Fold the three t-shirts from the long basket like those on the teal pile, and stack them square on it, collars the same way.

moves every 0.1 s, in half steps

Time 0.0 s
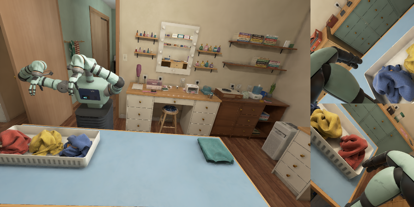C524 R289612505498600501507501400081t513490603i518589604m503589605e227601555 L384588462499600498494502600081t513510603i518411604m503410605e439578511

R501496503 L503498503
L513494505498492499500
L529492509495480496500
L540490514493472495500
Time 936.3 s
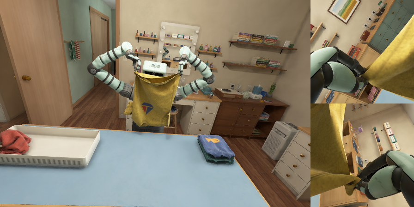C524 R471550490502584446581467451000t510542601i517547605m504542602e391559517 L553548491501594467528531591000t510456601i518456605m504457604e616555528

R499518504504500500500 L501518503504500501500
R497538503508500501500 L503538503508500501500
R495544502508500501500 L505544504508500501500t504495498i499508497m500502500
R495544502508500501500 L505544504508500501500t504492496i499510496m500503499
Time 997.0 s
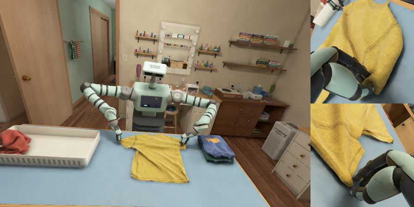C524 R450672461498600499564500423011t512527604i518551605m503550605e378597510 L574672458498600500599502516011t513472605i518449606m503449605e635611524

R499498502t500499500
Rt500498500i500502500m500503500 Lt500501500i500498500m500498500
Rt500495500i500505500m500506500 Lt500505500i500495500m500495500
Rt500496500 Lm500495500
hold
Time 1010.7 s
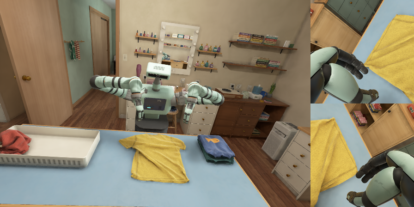C524 R486610439491598516540519410028t513520604i518560605m503561605e411573477 L564610440503599516526484595031t513482604i518438606m503439605e626585490

R499548448491498496500 L489550446490504503500t500499500i500502500m500502500
R499546450491498496500m500499500 L491548447490502503500t500495499i500504499
R499546450491496496500t500501500i500499500m500498500 L491548449488502502500t500499500i500501500
R499546450491496496500t500504499i500497499 L491548449488504502500t500497500i500503500
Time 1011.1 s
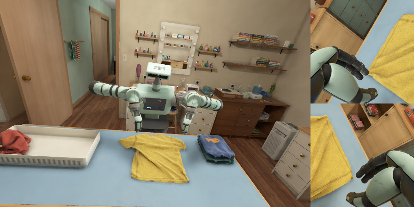C524 R486621427493599510543512411029t513519604i518560605m503560605e411581473 L562622427502600509529491595025t513479604i518442605m503440605e624595484

R499546450491496496500t500501500i500499500 L492550449490504503500t500501500i500499500e484556474
R502550458493496497500t500506499i500496499m500498499 L497552454493504501500t500501500
R503552465493498495500t500499500i500501500m500499500 L501552460493502501500
R505552467m500500501 L502552462493502501500
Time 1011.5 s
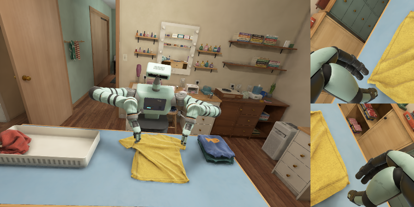C524 R486633416496600505545506411022t513523604i518557605m503558605e412589469 L561634416501600504531496595026t513480604i518441605m503441605e622605480

R506552470494498498500t500497501i500502501m500501501 L502552464495502502500
R505552467494498498500 L503552465495502502500
R505554467494498498500 L503552465493502501500
R506554468494498498500 L502552462493502501500
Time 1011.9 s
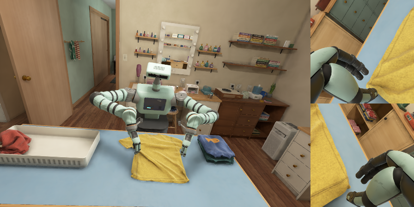C524 R487646408497600502547503412027t513520605i518559606m503559606e414597465 L561646407499600501533500594026t513480604i518441605m503441605e620614479

R506552470494498498500 L502552462495502502500
R506552470494498498500 L503552465496502500500
R504552469494498498500 L503552465494502500500
R505552467494498498500 L502554462493502501500
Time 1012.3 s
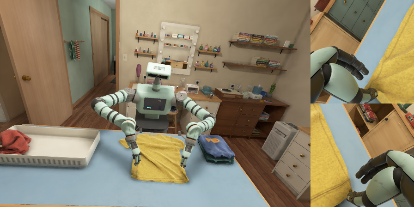C524 R488658401499600499548500413027t513520605i518559606m503559606e417606462 L562659398499600498535503594027t513480604i518441605m503441605e616623477

R506548470494498498500 L501550466495502502500
R503528482 L501528481
L501506496
hold
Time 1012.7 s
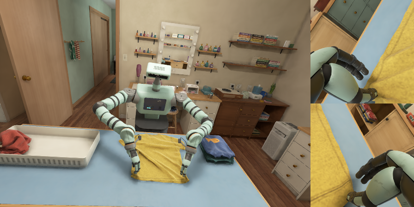C524 R489666396500600497549497413027t513520605i518559606m503559606e420611461 L562666392498600496536505593027t513480604i518441605m503441605e613627476

hold
L499496502
hold
R502498501 L498496499
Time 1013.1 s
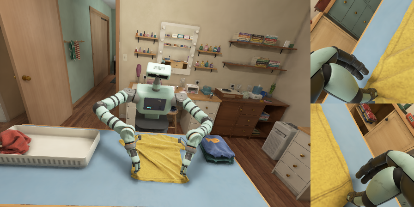C524 R489666396500600496549497413027t513520605i518559606m503559606e420611461 L562666393498600496535505593027t513480604i518441605m503441605e613627476

hold
L499496502
hold
hold
R500508500 L499508502
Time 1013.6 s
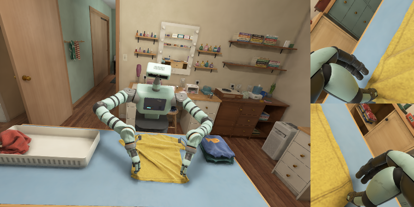C524 R489666396500600496549497413027t513520605i518559606m503559606e420611461 L562666392498600496535505593027t513480604i518441605m503441605e613627476

R500520500e509510495 L498520499
R500526500 L498526499
R498524499 L498524499
R497520501 L500518500
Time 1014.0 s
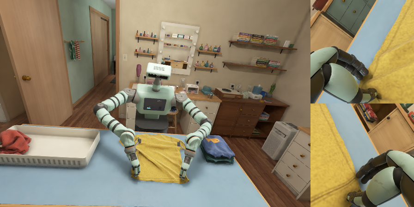C524 R489672395500600497549497413027t513520605i518559606m503559606e421613460 L562672391498600496536505593027t513480604i518441605m503441605e612630476

R499516504 L499516502
R500514504 L499514504
R499514502 L499512502
R497508490 L500506496
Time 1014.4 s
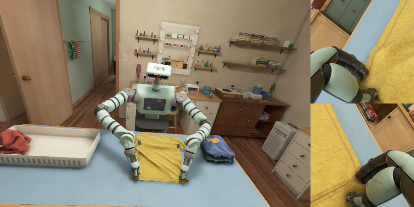C524 R489675395500600496549497413027t513519605i518559606m503559606e421616460 L561676391497600496536505593027t513480604i518441605m503441605e611632476

R495502481 L501500487
R495502476t499501500 L500500483
R495502474 L499500482
R493502474 L500500485
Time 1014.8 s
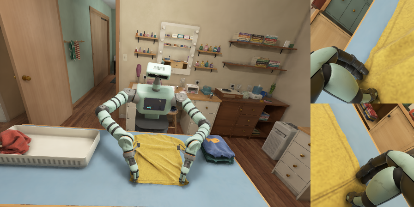C524 R488675390500600497549498413027t514519605i518559606m503559606e424616459 L561676388497600496536505593027t513481604i518441605m503441605e608632474

R493502475m500500499 L500500485
R495502476 L500500483
R495502474 L500500483
R493502474t498502499 L500500485t500497500i500502500
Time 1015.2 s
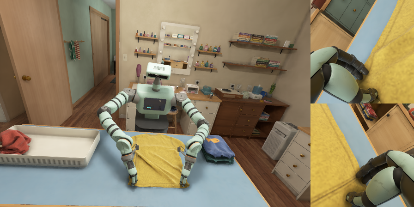C524 R487675384500600497549498413027t513519605i518559606m503559605e427618458 L561676384498600496536505593027t513481604i518441605m503441605e605632472

R493500475 L499498487t500492499i500505499m500502500
R495488485m500500501 L499488491t501488497i500507498m500504499
R497474497 L501474498t500491498i500505499
R498466506 L502464505t500497500i500502500m500502500
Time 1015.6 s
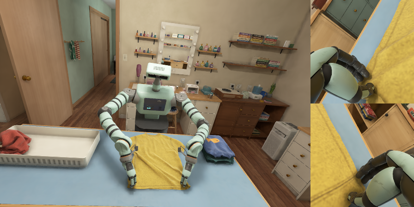C524 R486672381500600497549497413026t512521604i518559606m503559606e429617457 L561673382498600496536505593012t514470602i518448604m503444604e603630471

R497464507t501499501 L503462510t499509502i500494502m500497501
R498464506 L501466509
R498466506500498500500e503482499 L501466509
R496470509499492502500 L501460524503502499500t500504500i500497500
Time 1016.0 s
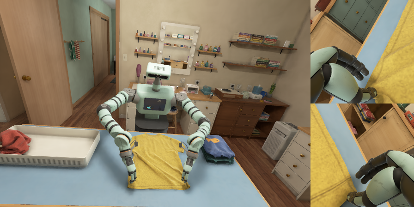C524 R485665382499600496551497414027t513520605i518559606m503559606e427613458 L562665384498600496536505593025t513479604i518442606m503441605e606627471

R497474514497484503500 L497452544505502498500t500503500m500499500
R498474516496480505500 L497450555505502498500m500499500
R495474517495480507500 L497450555507504499500i500499500m500499500
R495474517495480507500 L498452553508504497500m500499500
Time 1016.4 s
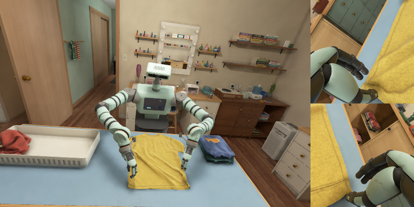C524 R484660385496600492563497422027t513520605i518559606m503559606e424610459 L561655395499600499538501593029t513481604i518440605m503440605e612622474

R496476516496482505500 L496450552508502497500t500501500i500499500m500499500
R497476514496482505500 L496450552508502497500m500499500
R496476516498480506500 L496450552510504497500t500501500i500499500m500499500
R496474516498480506500 L495450554509504499500i500499500m500499500
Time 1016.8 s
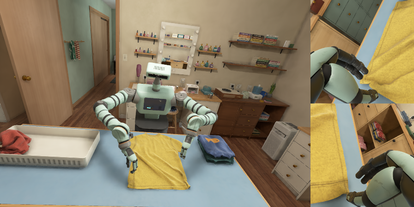C524 R482655387493599489574497433027t513520605i518559606m503559606e421609460 L561644406502600505540495592031t512482604i518439605m503439605e617615477

R494474515496480505500i500501500m500501500 L495450554507502499500t500501500i500499500m500499500
R496476516496480505500 L496448552508502497500i500499500m500499500
R496476516496482505500 L496448552508504497500t500502500i500499500m500499500
R496476516496482505500 L496450552508504497500i500499500m500499500
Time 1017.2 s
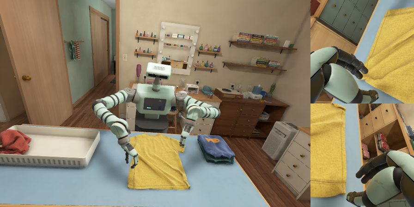C524 R481651390491598484583498444028t513520605i518560606m503560606e419607461 L560634418504600509542490590033t512483604i518438605m503438605e621606480

R496476516495480507500t500499500 L496450552510502497500i500499500m500499500
R496474516495480507500 L498448553509502499500
R497474514498482506500 L497452550507504499500
R496484509 L498470532
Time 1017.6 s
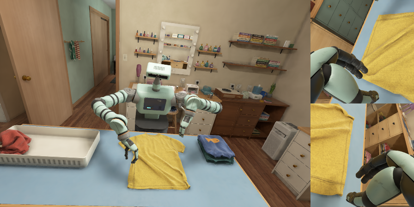C524 R480646392489597480590501457028t512519605i518560606m503560606e417606462 L559624429506599513543485589034t512484604i518437605m503437605e623598483

R499494504500498500500 L500488511503500499500
hold
R499498502500500500500 L499498502
hold
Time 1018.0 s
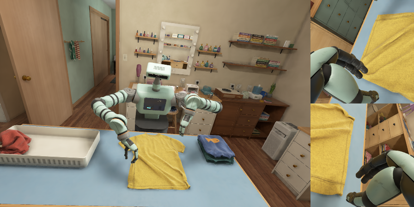C524 R480646392490597480590501457028t512519605i518560606m503560606e417606462 L559624429506599514543484589034t512484604i518437605m503437605e623597483

hold
R500496504 L500496504
R500496504 L500496504
hold
hold
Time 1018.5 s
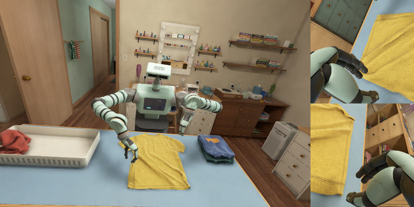C524 R480646392490597480590501457028t512519605i518560606m503560606e417605463 L559623429506599514543484589034t512484604i518437605m503437605e623596483

L478494517500514500500
L456492530499528502500
L448490533499532502500
L448490533499532502500
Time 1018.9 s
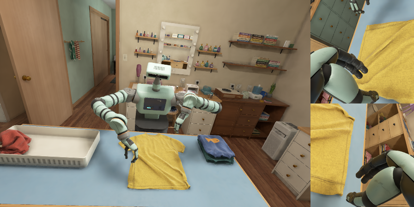C524 R480646392490597480590501457028t512519605i518560606m503560606e417605463 L551623434508599513558485580034t512484604i518437605m503437605e620597481

L450490534499532502500
L449492535499532502500
L449490535499532502500
L452490534499532502500
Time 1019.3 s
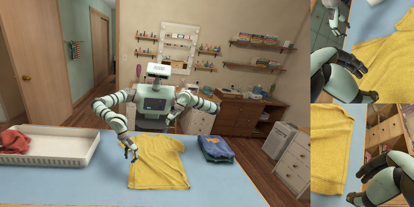C524 R480646392490597480590501457028t512519605i518560606m503560606e417605463 L539621440510599510576486564034t512484604i518437605m503437605e615597476

L452490534499532502500
L450492534500532500500
L450492534500532500500
L450492534499532502500
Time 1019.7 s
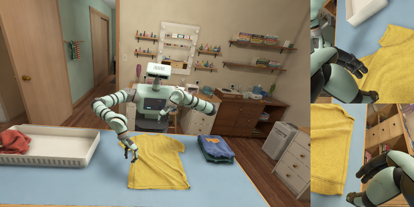C524 R480646392490597480590501457028t512519605i518560606m503560606e417605463 L527620447512599506589486543034t512484604i518437605m503437605e608597471

L450492534499532502500
L455492531499528502500
L475494520501518503500
L493496508
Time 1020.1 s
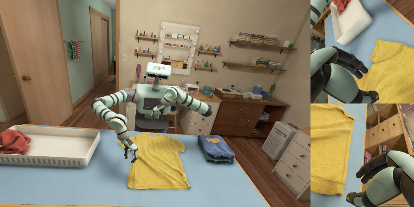C524 R479646392490597480590501457028t512519605i518560606m503560606e417605463 L517619452512599504596488524034t512484604i518437605m503437605e600598468

hold
hold
hold
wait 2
L502498501
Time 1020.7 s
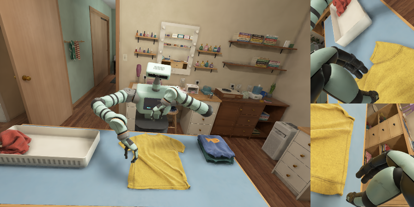C524 R480646392490597480590501457028t512519605i518560606m503560606e417605463 L517619452511599504596488524034t512484604i518437605m503437605e600598467

hold
hold
hold
R501502496496492500500 L478510502499502502500e478522489
R501510492493484501500 L454522503498504506500
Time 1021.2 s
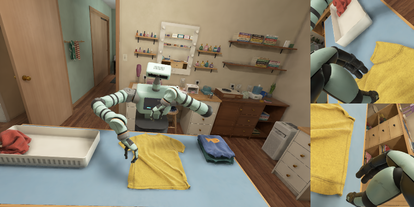C524 R480646392490597479591500459028t512519605i518560606m503560606e417606462 L515620452511599504597488523034t512484604i518437605m503437605e598600467

R500514489493482501500 L444528501498504506500
R501512487493482501500 L444528501498504506500
R503512488492480503500 L447526502498504506500
R504510491492480503500 L449526503497504507500
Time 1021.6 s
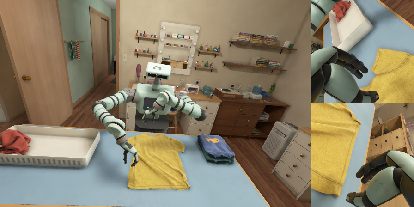C524 R479650388492596472596500473028t512519605i518560606m503560606e419610461 L502627452507600503598492520035t512484604i518437605m503437605e589606463

R506510491491482501500 L447526502499504508500
R502512490491482501500 L445528504499504508500
R503512488493482501500 L445528502497504507500e455540495
R503512488492482503500 L445526502497504507500
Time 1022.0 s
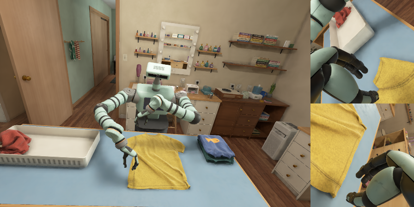C524 R480653384496594466599500487028t512519605i518560606m503560606e422614460 L489633452502600502598497517035t512484604i518437605m503437605e579613461

R504512491492482503500 L447526502498506506500
R504512491493482501500 L449528503498504506500
R504512491493486501500 L450538501498502506500
R506514491494490500500 L451546499
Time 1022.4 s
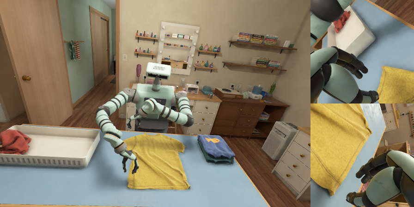C524 R480656381499592461600501501028t512519605i518560606m503560606e426618459 L477641451499600501599501514035t512484604i518437605m503437605e569619462

R506516491496490500500 L451550499
R506516491496490500500 L451550499
R507516492496490500500 L451550499
R506516491497490501500 L452550500
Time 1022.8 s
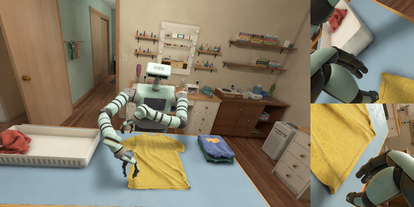C524 R481661378503591458600501509028t512519605i518560606m503560606e431621457 L465653451499600501599501514035t512484604i518437605m503437605e559626464

R506514491496492500500 L452548500
R507512492496492499500 L454544501
R503506497 L473526502
hold
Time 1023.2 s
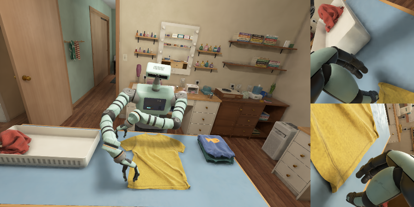C524 R482665375506590457599500515028t512519605i518560606m503560606e436622456 L456662451499600501599501514035t512484604i518437605m503437605e550630467

R503496503499500502500 L501498503
hold
hold
R502510505 L503516503
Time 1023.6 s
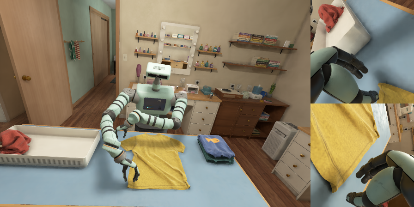C524 R482665375506590457599501515028t512519605i518560606m503560606e436622456 L456662451498600500599502514035t512484604i518437605m503437605e550630467

R504524506 L503534503
R504528506 L501540503
R503528508 L501538503
R503522508 L500530504
